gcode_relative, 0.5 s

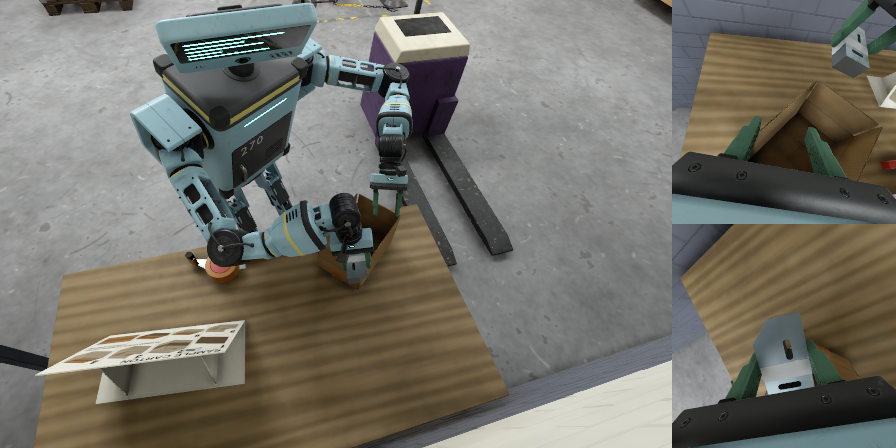R 596 -128 264, 33 -2 -94, -73 -64 -24, 56. L 553 89 250, 47 -58 -67, -78 -63 0, 60. Base. Camera 770 -506 1115, -30 44 -84, 77 63 5

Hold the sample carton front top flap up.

T1 G91 G1 X0.0 Y0.0 Z0.0 A0.0 B0.0 C0.0 S45.9
M100 (base) -3.7 45.6 -3.9
